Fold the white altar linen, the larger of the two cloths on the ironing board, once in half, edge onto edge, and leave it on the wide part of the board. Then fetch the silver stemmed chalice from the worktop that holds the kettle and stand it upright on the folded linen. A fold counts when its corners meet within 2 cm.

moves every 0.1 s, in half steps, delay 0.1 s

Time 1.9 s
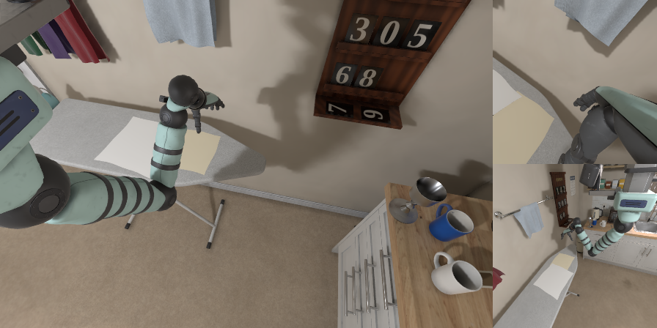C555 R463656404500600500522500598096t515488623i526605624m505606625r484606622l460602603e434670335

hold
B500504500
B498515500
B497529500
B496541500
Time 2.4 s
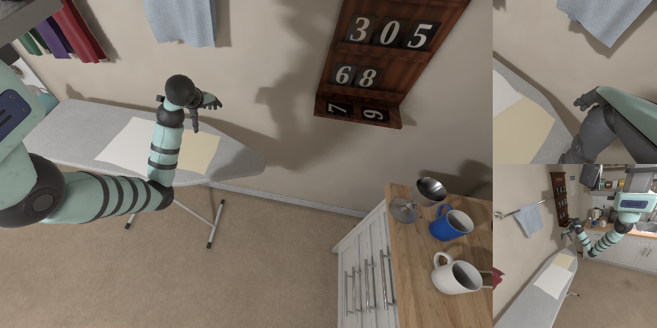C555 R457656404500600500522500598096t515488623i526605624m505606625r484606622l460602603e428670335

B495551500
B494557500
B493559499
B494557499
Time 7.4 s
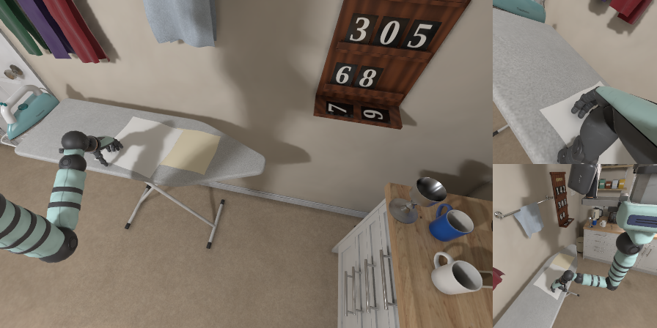C555 R351714404501600494492506599064t515507625i524586625m505586625r486587622l464587609e364682300

R483506471497494499500i500501500
R477506460497492499500i500500501m500499501
R474508455503492501500m500497501
R474512455511492503500m500496501
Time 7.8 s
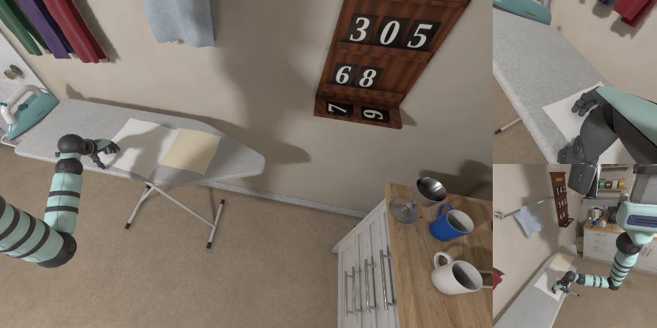C555 R348714398501600495487505599067t515507625i524588625m505591625r486587622l464587609e365682293

R478514458515492503500i500499500m500495501
R481514463514492504500m500494501
R485510474508494502500i500498500m500493501
R492508486i500499500m500492500
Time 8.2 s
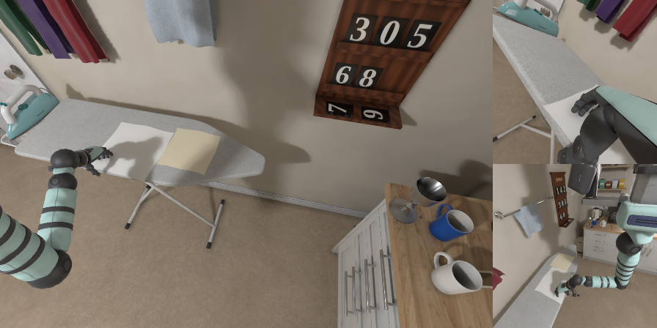C555 R344715391499600507483493598067t515507625i524587626m505591626r486587622l464587609e368680280

Rm500492500
Rm500492500
Rm500493500
R502508492498498501500
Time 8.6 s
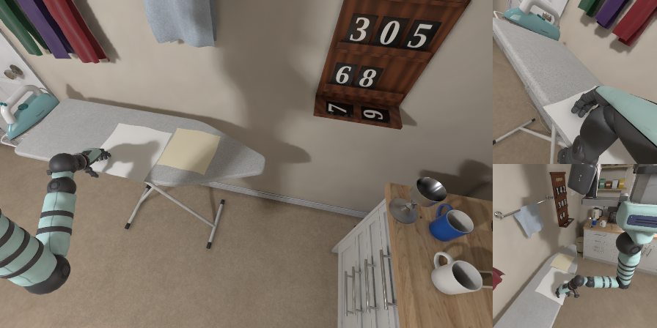C555 R343715391499600508482492598065t515507625i524586626m505588626r486587622l464587609e368680280

R503508489501496502500m500493499
R505510485501494502500
R505508488500492500500
R503500489500494500500
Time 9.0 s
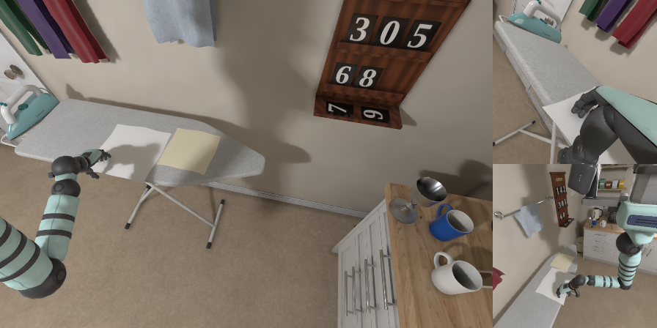C555 R344716389498599511478489597064t515507625i524586626m505587625r486587622l464587609e366679277

R502488492
R501486497
R499490503m500504501
Rm500505501
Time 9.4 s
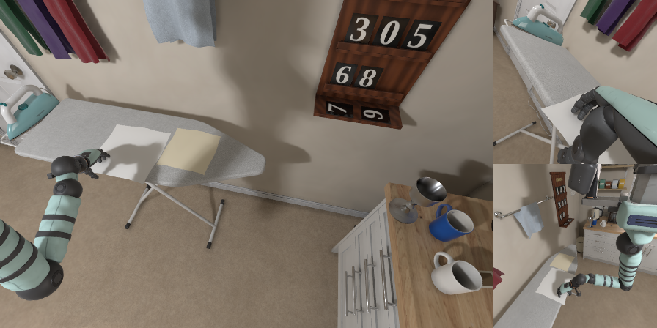C555 R344714388498599511477489597062t515507625i524586626m505582625r486587622l464587609e365679277

hold
Rm500502500
R499500498507500500500
R499500494519500501500
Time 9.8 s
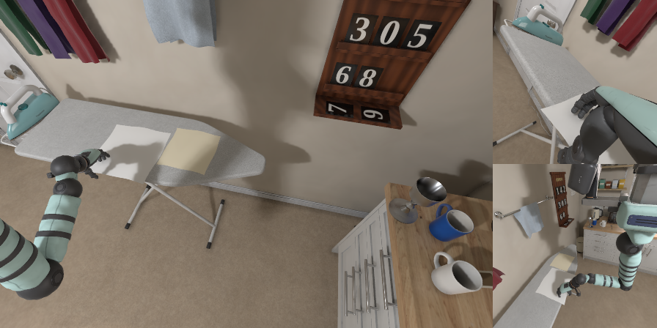C555 R344714389497599511477488597064t515507625i524586626m505586626r486587622l464587609e365679277

R503502489526498501500
R509502488529500502500
R516504488531504501500
R528506484530508499500
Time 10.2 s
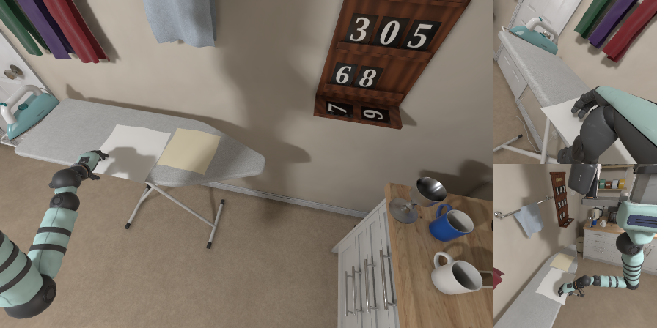C555 R345714387497595530477470593064t515507625i524586626m505586626r486587622l464587609e367676267

R540506481529512497500
R548504479529516497500t500498500m500499500
R552504479529518497500t500501500i500497500m500496500r500496500l501496500
R557504478527518496500t500503500i500496500m500495500r500495500l501495500
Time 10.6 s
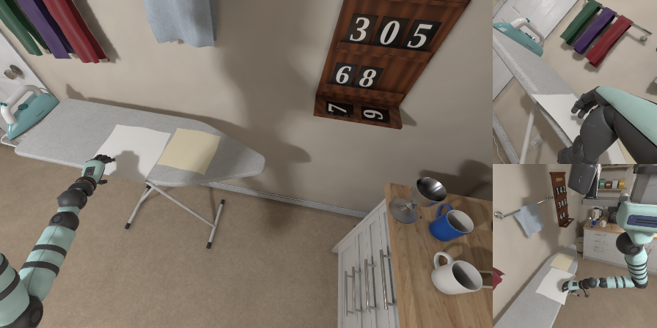C555 R356714383503585552486449585064t515506625i524586626m505585626r486587622l464586610e367669252

R558506480528518493500t500503500i500495500m500495500
R555506484528518493500i500495500m500495500r500495500l501496500
R552506490528516493500t500503500i500495500m500494500r500495500l501496500
R544504493527514491500i500495500m500494500r500495500l501496500
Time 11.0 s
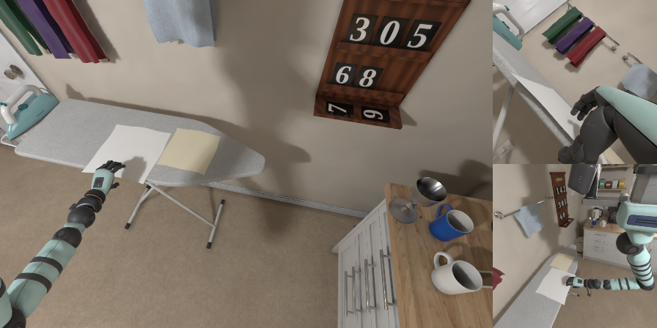C555 R369715380515572568494432573055t515509625i523579626m505579626r486580622l465580610e360667248

R536504495526512489500i500495500m500494500r500495500l501496500
R527504498526508489500t500503500i500495500m500494500r500495500l501496500
R514504501521504492500t500504500i499494500m500494500r500495500l501496500
R507502500510502497500t500504500i499495500m500494500r500495500l501496500
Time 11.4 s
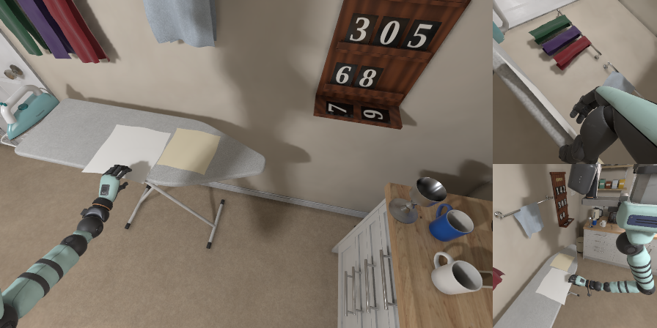C555 R375715379525557579493420560044t515513625i523573626m505571626r487574622l466575609e357668251

Rt500505500i499494500m500494500r500495500l501496500
R500500500t500505500i499494500m500494500r500495500l501496500
Rt500506500i499494500m500494500r500495500l501495500
R500498500t500507500i499494500m500494500r500495500l501495500
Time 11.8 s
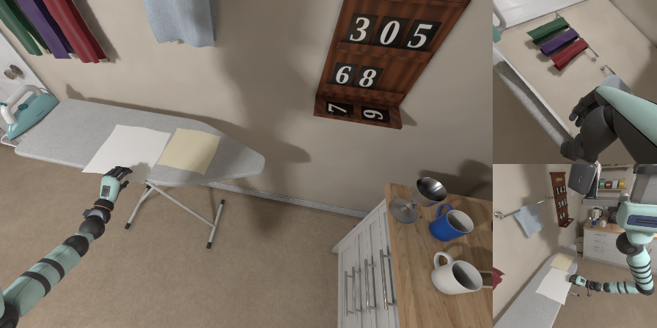C555 R375715379526556579493420559033t515518625i522567626m505565626r487569622l467571609e356668251

Rt500507500i499494500m500494500r500495500l501495500
R500498500t500507500i499494500m500494500r500495500l501495500
R500496500t500507499i499494499m500494499r500495500l501495500
Rt500507499i499494499m500494499r500495500l501495500
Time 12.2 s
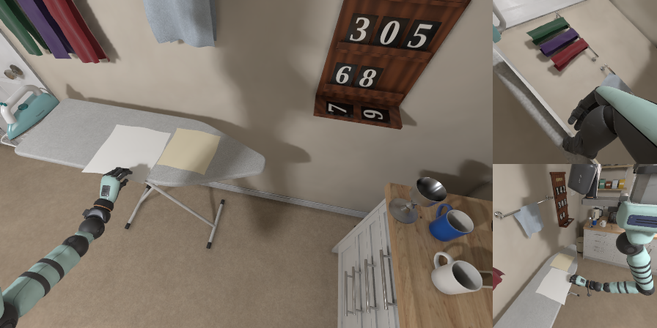C555 R375715379525556579493420559018t515526625i522560626m505557626r488563622l468564610e356668251

R500498500t500506500i499494500m500494500r500495500l501494500
R500498500t500505500m500495500r500495500l501494500
Rt500504500i500495500m500495500r500494500l501494500
Rt500506500i499494499m500495500r501494500l501494500
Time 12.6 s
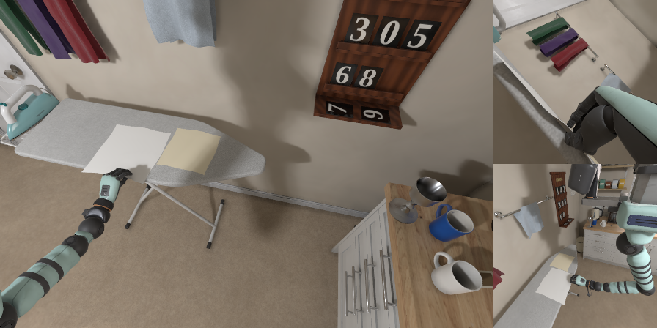C555 R375714379525556579493420559003t515533624i521553626m505550625r488556622l470557610e356668251

Ri499494499r501494500l501494500
Rt500506500r501494500l501494500
Rt500508499r500495500
Rt500507498i500498499m500497498
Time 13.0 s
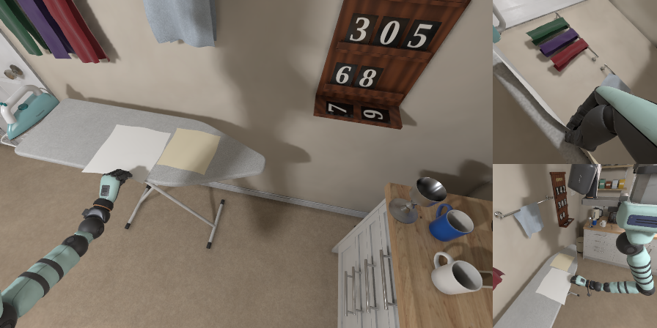C555 R375714379525556579493420559000t515534626i521549625m505549627r489549622l471550610e356668251

R500500500t500510497i500497499m500496498
R501492506492500502500i500496499
R504482514481500504500
R503474521473500504500
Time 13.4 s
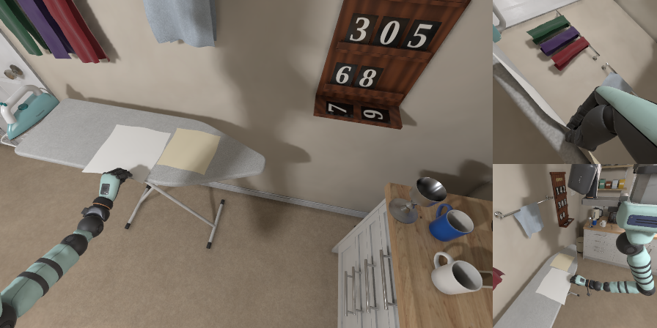C555 R375713381525561575494424564000t515535625i521549625m505549627r489547622l472549610e355668250

R503470526468500505500t501509498
R506470526465500504500
R506476526464500505500
R506482526464500505500
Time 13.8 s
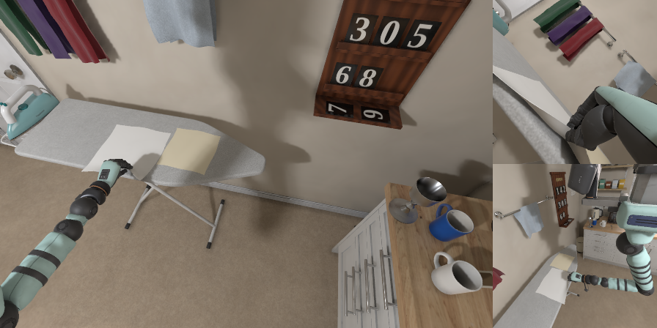C555 R376707386522579557496443582000t515535625i521550625m505549627r489547622l472549610e356670254

R505486525464500505500
R504490523465500507500
R503492521465502507500
R503492521464502505500
